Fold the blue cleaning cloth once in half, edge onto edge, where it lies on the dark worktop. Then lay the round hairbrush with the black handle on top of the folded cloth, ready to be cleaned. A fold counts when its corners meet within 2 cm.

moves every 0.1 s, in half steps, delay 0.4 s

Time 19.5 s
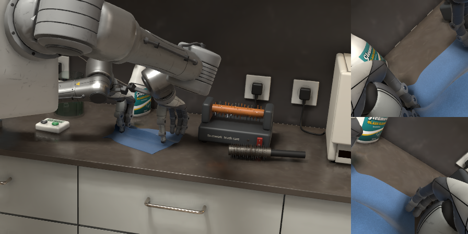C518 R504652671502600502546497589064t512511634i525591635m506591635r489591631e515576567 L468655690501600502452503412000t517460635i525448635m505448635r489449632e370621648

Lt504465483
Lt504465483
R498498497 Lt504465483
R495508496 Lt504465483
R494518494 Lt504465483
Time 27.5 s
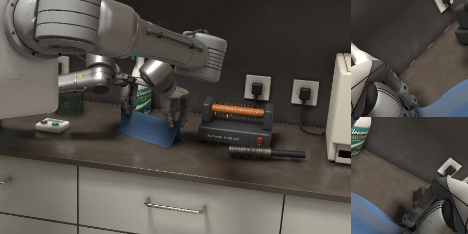C518 R509640676511598517552480583000t516533633i524548633m503549634r489551632e519567567 L473639698510598519453522414000t517460634i525448635m505449635r489449632e371619652

R484524472510500494500t503530488 L485528470510500497500t504466483
R480534465506500494500t503530488e501506497 L479534464507500496500t504465483
R476530459504500495500t503530488e500468512 L476526459505500497500t504466483
R473524453505500497500t503530488e495440524 L474522455505500497500t504466483
R474522451505500497500t503530488e486432531 L474522455505500497500t504466483
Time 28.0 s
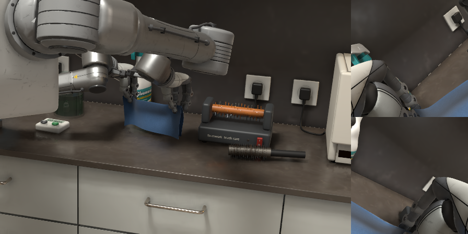C518 R509633676519593531549464579000t516533633i524548633m503549634r489551632e523567564 L473634697517593532455537419000t517460635i525448635m505449635r489449632e367621647

R475524452504500495500t503530488e472434539 L475526457505500497500t504466484
R478530455502502496500t503530488e457444546 L473532458503500498500t504465484
R479536456502502496500t503530488e447458547 L475536461503500498500t504465484
R482536457502502496500t503530488e439470547 L476538463505500497500t504465484
R485534462502500496500t503530488e442480540 L478536466505500497500t504466483
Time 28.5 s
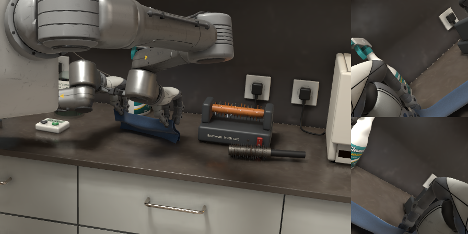C518 R503641665522591537547457577000t516533633i524548633m503549634r489551632e521554570 L466641686521591537456542421000t517460634i525448635m505449635r489449632e358625636

R486528469502500496500t503530488e453494530 L479528473503500498500t504466483
R493516481t503530488e472500516 L488516484t504466483
R499504491t503530488 Lt504466483
Rt503530488 Lt504466483
Rt503530488 Lt504466484
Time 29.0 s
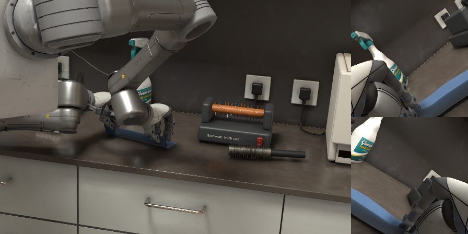C518 R497650655524588540546453575000t516533633i524548634m503549634r489551632e507547580 L460650677523588541457547423000t517460634i525448635m505449635r489449632e350627625

Rt503530488 Lt504466484
Rt503529488 L496498500t504466484
R500496493t502522492i498494496m502498497r500504500 L495498499t502475490i497511495m501502497r500495501
R499496491498500501500t500507498i501512502m503513501r500515501e510502494 L494496497499498503500t499496497i500491501m502488500r500489500
R498496489493500504500t499494501i502527503m502523501r500520500e519500489 L493496492494498506500t498513500i501481501m501475503r500480500
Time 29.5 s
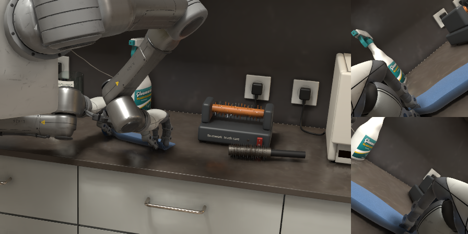C518 R497652654525588540546453575000t516533633i524548634m503549634r489551632e506547581 L460652675523588541457547423000t517460634i525448635m505449635r489449632e350627624

R496498489486500508500t498489502i501524501m501520501r500520501e524498486 L495496491488500507500t497517500i500480500m500479501r500485500
R491496489483500510500i500517499m501515500r500511499e526494485 L496496489484502509500i499483499m500487499r500491499
R491496489483500510500i499506499r500506499e532500479 L496496486483500510500t499506500i499493499r500493500
R491496489482500513500t500499500i500501500m500503500 L496496486481500511500r500494500
R493498488482500513500 L496498486481500511500
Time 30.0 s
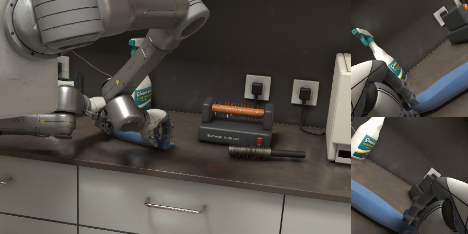C518 R496652652523590537547456576017t516533633i525567636m506566635r489568632e509546579 L458652674521590538457543421016t516465634i525435636m507431637r489433632e350626624

R491498489482500513500 L495498487481500511500
R493498488483500510500 L493496488483500510500e515502526
R495498491484500509500 L494498490484500509500
R496500493484500509500 L498500492484500509500
R498502492487500510500 L499502494486500508500
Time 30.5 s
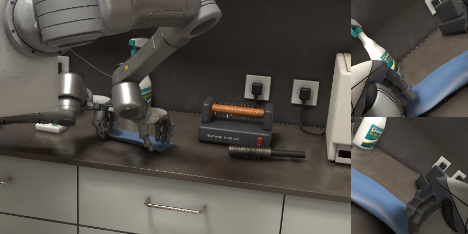C518 R494652649513597521551475582035t514525634i525576635m506576635r489577631e514543576 L457652670512597522453525415035t514475634i525424635m507423635r489423632e353625629

R498504492489500509500 L499504494488500507500
R496504493488500507500 L499504494488500507500
R497504495488498507500 L497504495488500507500
R497506495488500507500 L497504495490500506500
R499506494490500506500 L497504495490500506500
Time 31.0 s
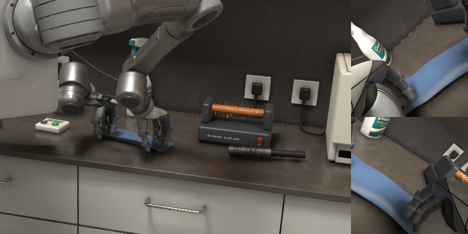C518 R492653647505600507553491584035t514525634i525576635m506576635r489577631e514540576 L456653668504600507452508413035t514475634i525424635m507423635r489423632e356625633

R498502489494500506500 L493502492493500504500
R500500484498500504500 L490500490497500502500
R498500480 L486502487
R498500480 L486502487m500501501
R499500487 L489502493
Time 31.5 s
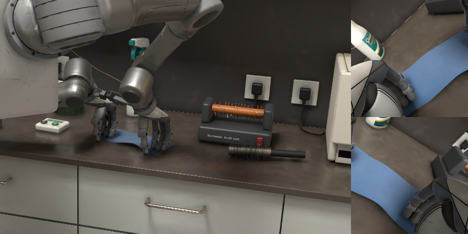C518 R492655646499600497553503585035t514525634i525576635m506576635r489577631e514540576 L455655667498600497452496413035t514475634i525424635m507423635r489423632e358625635

hold
Ri499500500
Lm499500500
hold
R501498497t500499500i500502501m500502501r500502500 L499500498i500500501
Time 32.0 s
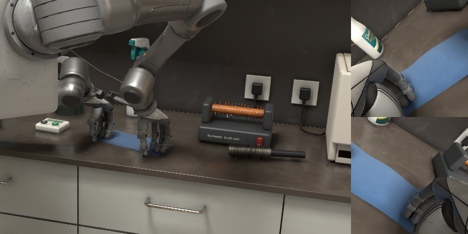C518 R491655642497600496552504585035t514525634i525576635m506576635r489577631e516540575 L452655665498600496452496413035t514475634i525424635m507424635r489423632e356625634

R502482496t499495500i500507501m500506501r500505500 L504486507m499500501
R505462497t499492500i500511500m500509500r500508500 L512468516
R520440498502496499500t498490500i500511500m500510500r500510500 L514442529m501500500e529486546
R538426498503492498500t498489500i500510500m500510500r500511500 L513420539e532478560
R559428498506488499500i500506500 L510408545i500500499e535474561
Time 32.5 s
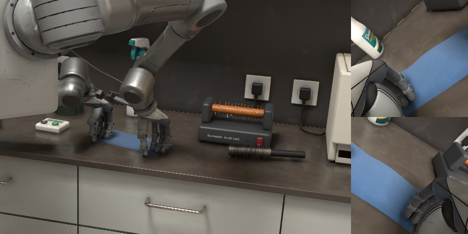C518 R491654642497600496553505585036t514525634i525577636m506577635r489578631e516539575 L452654665498600496452495413035t514475634i525424636m506424635r489423632e356625634

R575442498508484498500 L508404546e538472561
R589464497508482498500r500501500 L508404546502500499500e538468561
R596482498511480498500 L505406548e535464561
R598494498511480498500 L492410553503500501500
R598500498510480497500i500499500 L475416556504500500500
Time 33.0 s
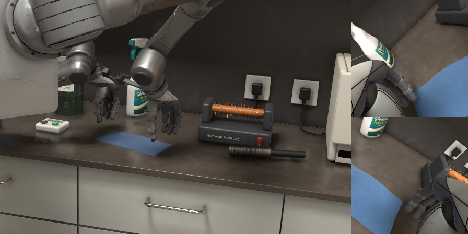C518 R502638643499600500547501588064t512511634i525592636m506591636r489592631e524524567 L456636676498600496452495413034t514475634i525424635m507424635r489423632e365619649

R599500500511480496500e515502482 L453432558503500498500
R598498498512480497500 L435450556503500498500
R596498498512480497500 L438464545505500497500
R597500499511480496500 L454476529
R598502498511480496500 L478488513
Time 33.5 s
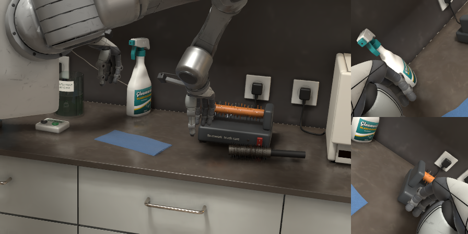C518 R528635644501600508529492595066t512510634i525592636m506591636r489592631e533523557 L453613691499600498452497413035t514475634i525424635m507424635r489423632e367609661

R594500499511482498500 L493496504
R572500497508486498500e510544497
R548500495505490497500
R525498495503496498500
hold
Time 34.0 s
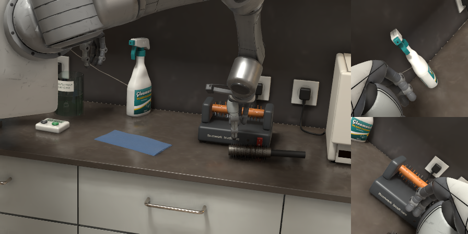C518 R555635644501598519510481598065t512510634i525591636m506591636r489592631e532528559 L442606700501600499451500413035t514475634i525424635m507424635r489423632e359606661

R498498497502500499500
hold
hold
R499498498
hold
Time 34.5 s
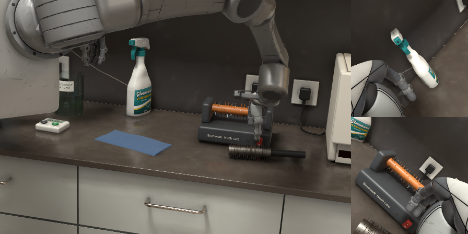C518 R565635644501598522503478597065t512510634i525591636m506591636r489592631e534532557 L442606700500600500452500413035t514475634i525424635m507424635r489423632e358606660

hold
L500498496
hold
R500498496
hold
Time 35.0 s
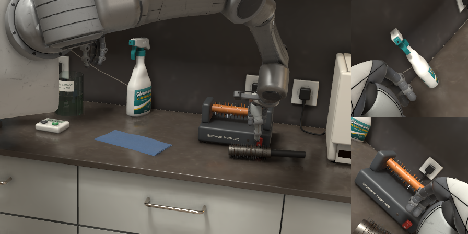C518 R565636645501597522503478597065t512510634i525591636m506591636r489592631e534532557 L442606700500600500452500413035t514475634i525424635m507424635r489423632e358606660

hold
R500520496
R500544496
R500560496
R502562496
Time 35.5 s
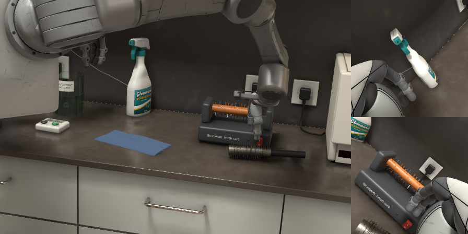C518 R565636645501597522503478597065t512510634i525591636m506591636r489592631e534532557 L442606700500600500452500413035t514475634i525424635m507424635r489423632e359606661

R498554497
R498538497e496550498
R497520495
hold
hold
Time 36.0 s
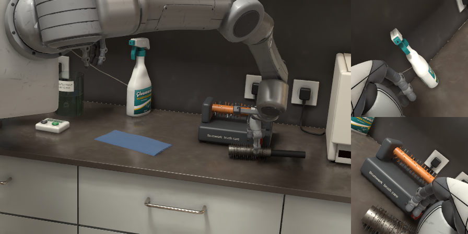C518 R565649644500598522503478597065t512510634i525591636m506591636r489592631e533546558 L442606700500600500452500413035t514475634i525424635m507424635r489423632e359606661

hold
Rt500501500i500499500m500498500r500498500
Rt501504500i500496500m500495500r500495500
Rm500495500r500495500
Rt501504500i500496500m500495500r500495500
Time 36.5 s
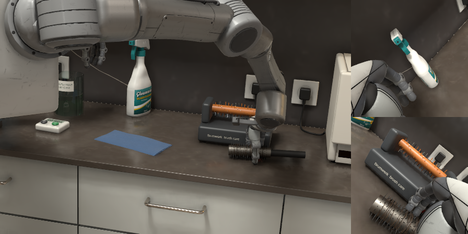C518 R565653644501597522503478597065t512511634i525591636m506591636r489592631e533549557 L442606700500600500452500413035t514475634i525424635m507424635r489423632e358606660

Rt501504500i500495500m500495500r500495500
Rt501504500i500495500m500494500r500495500
Rt501504500i500495500m500494500r500495500
Rt501504500i500494500m500494500r500495500
Rt501504500i500494500m500500499r500495500
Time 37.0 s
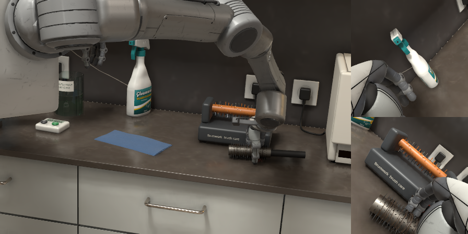C518 R565653644501597522503478597055t513514634i525587636m506585636r489586631e533550557 L442606700500600500452500413035t514475634i525424635m507424635r489423632e359606660

Rt500499500i500494500r500495500
Rt500502500i500498500m500498500r500494500
Rt501509499i500496499m500495500r500499500
Rt501516497i499494498m500494499r500499500
Rt501517497i499493498r500498499
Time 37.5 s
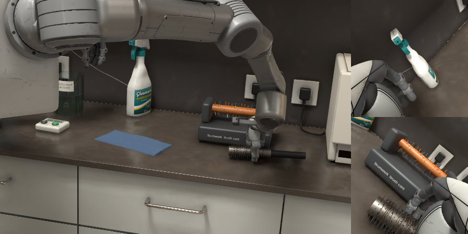C518 R565653644501597522503478597044t513519634i525579636m506580635r489579631e533550557 L442606700500600500452500413035t514475634i525424635m507424635r489423632e358606660

Rt501516497i499491498m500495499
Rt501515498
Rt501515498r500498500
R498498497t501515498
Rt501516498
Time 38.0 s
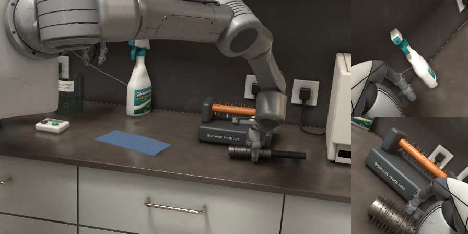C518 R565653644501597522503478597041t514520634i524577635m506578635r489578631e533550557 L442606700500600500452500413035t514475634i525424635m507424635r489423632e358606660

Rt501516497
R499500498t501516497
Rt501516497
R498500497t501515498r500497499
Rt501515498
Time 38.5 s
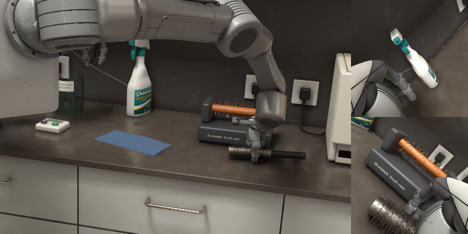C518 R565653644501597522503478597041t513520634i525577635m506577635r489578632e533550557 L442606700500600500452500413035t514475634i525424635m507424635r489423632e358606660

Rt501515498
Rt501516497i500492499r500498500
Rt501516497
Rt501516497
Rt501515497
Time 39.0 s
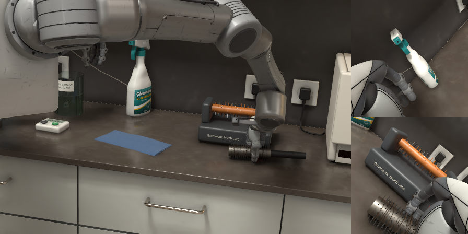C518 R565653645501597522503478597041t513520634i525577635m506577635r489577631e533550558 L442606700500600500452500413035t514475634i525424635m507424635r489423632e359606660

Rt501515497
Rt501515497r500497499
R498498497t501515497
R494482497t501515497i499492498
R487462498t501515498r500498500
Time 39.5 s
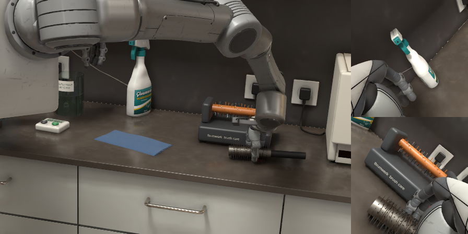C518 R565653645501597522503478597041t514520634i525577636m506577635r489578632e533550558 L442606700500600500452500413035t514475634i525424635m507424635r489423632e359606660

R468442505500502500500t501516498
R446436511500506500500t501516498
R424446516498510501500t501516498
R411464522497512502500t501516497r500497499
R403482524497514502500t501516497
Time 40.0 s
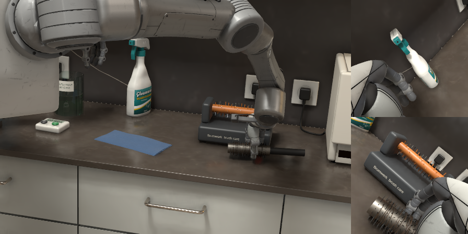C518 R563648645501597522503478597041t513519634i525577635m506577635r489578631e534542557 L442606700500600500452500413035t514475634i525424635m507424635r489423632e358606660

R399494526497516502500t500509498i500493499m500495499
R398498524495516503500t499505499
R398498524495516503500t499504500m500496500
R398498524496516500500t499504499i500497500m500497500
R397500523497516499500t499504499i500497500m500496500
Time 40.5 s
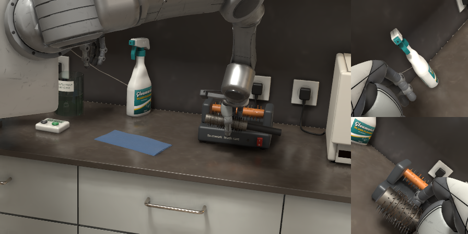C518 R541638652503598520514480597021t516533632i524570634m506573634r489575631e533531559 L442606700500600500452500413035t514475634i525424635m507424635r489423632e359606660

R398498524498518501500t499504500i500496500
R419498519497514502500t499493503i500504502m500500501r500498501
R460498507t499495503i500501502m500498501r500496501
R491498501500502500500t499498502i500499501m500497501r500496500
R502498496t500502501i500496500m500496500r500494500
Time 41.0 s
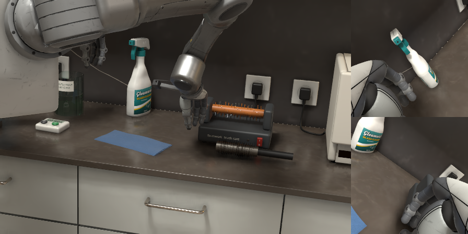C518 R514639659504599516530484594009t517540631i524563633m506566634r489575631e525535567 L442606700500600500452500413035t514475634i525424635m507424635r489423632e359606661

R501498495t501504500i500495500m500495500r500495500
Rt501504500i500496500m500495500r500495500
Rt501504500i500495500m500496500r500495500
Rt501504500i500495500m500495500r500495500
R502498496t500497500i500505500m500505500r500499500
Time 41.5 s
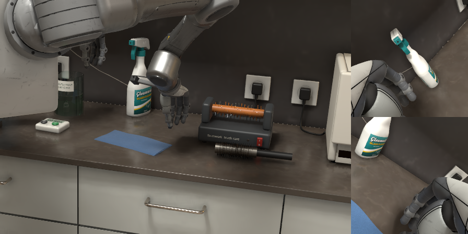C518 R506639661504599514535485593009t516537634i524562635m506562635r489569631e522535570 L442606700500600500452500413035t514475634i525424635m507424635r489423632e359606661

R514498492t499493500i500510500m500510500r500504500
R529496486500498500500t498490500i500513500m500513500r500509500
R543496482500494500500t498489500i500513500m500512500r500510500
R557496478500494500500t498489500i500512500m500511500r500510500
R567496475500494500500t498489500i500512500m500511500r500511500
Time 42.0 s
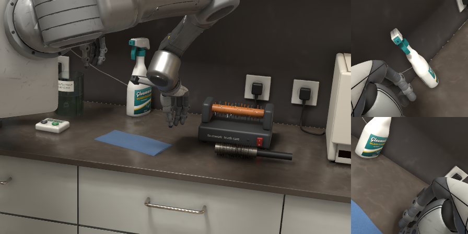C518 R507639661505599514535485593003t517540634i524559635m506560635r489563631e523535569 L442606700500600500452500413035t514475634i525424635m507424635r489423632e359606661

R570494473500492500500t498489500i500511500m500511500r500511500
R570494473500492500500t498489500i500511500m500511500r500511500
R570494473500494500500t498489500i500510500m500511500r500511500
R570496473500494500500t499491500i500508500m500508500r500509500
R570496473500492500500r500505500
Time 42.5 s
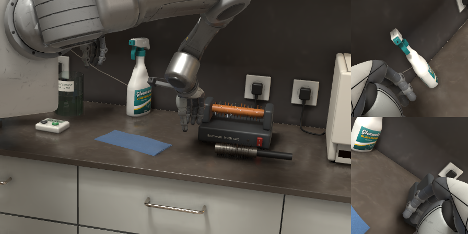C518 R521638656504599514530486594040t514523634i525579636m506579635r489579632e529533563 L442606700500600500452500413035t514475634i525424635m507424635r489423632e359606661

R571494475500492500500
R568492474500494500500e461478537
R562492475499494498500e484496516
R553498476499494498500e498508504
R539498480e499510503
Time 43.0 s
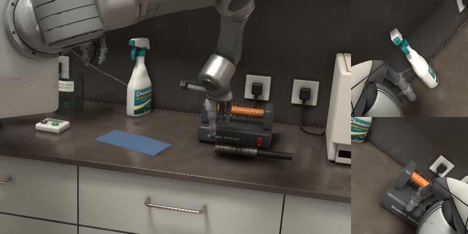C518 R541637650503599514523486596067t512509634i525592636m506592635r489593632e527525564 L442606700500600500452500413035t514475634i525424635m507424635r489423632e359606660

R524498486500498500500e499510503
R511498491e498508504
Re496506505
hold
R498498497
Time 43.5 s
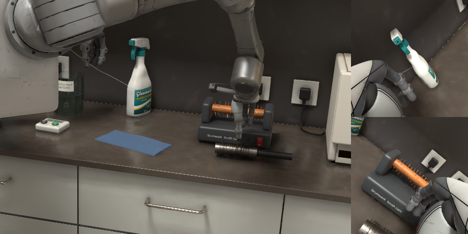C518 R555637646502599514518486597067t512509634i525592636m506592635r489593632e527525564 L442606700500600500452500413035t514475634i525424635m507424635r489423632e359606660

R498504497
R499524498e501534506
R499546498e504556507
R500560500e503568505
R499562498e496568509
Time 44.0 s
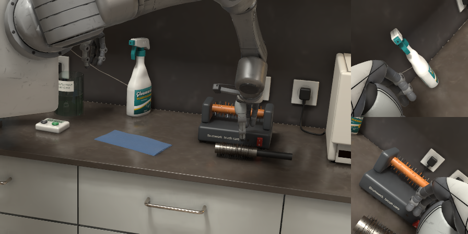C518 R556637645502599514517486597067t512509634i525592636m506592635r489593632e527526564 L442606700500600500452500413035t514475634i525424635m507424635r489423632e358606660

R498550497e493558508 Le504498502
R498534497e494544506
R498516497e495524503
Re494512506
hold
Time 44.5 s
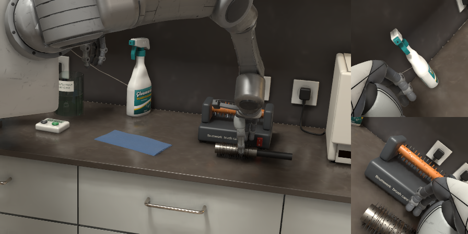C518 R556651646502599513517486598067t512509634i525592636m506592635r489593632e528540565 L442606700500600500452500413035t514475634i525424635m507424635r489423632e359606661

hold
hold
Rt500502500i500498500m500498500r500498500
Rt501505500i500496500m500495500r500495500
Ri500495500
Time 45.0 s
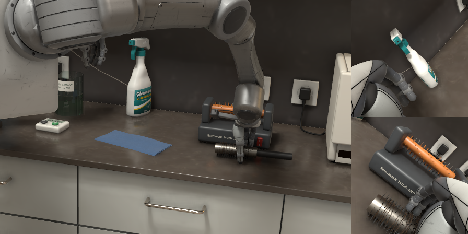C518 R556654646502599514517486598067t512509634i525592636m506592635r489593632e527542565 L442606700500600500451500413035t514475634i525424635m507424635r489423632e359606661

Ri500495500m500495500r500495500
Rt501504500i500495500m500495500r500495500
Rt501504500i500495500m500495500r500495500
Rt501504500i500495500m500495500r500495500
Rt501504500i500495500m500495500r500495500
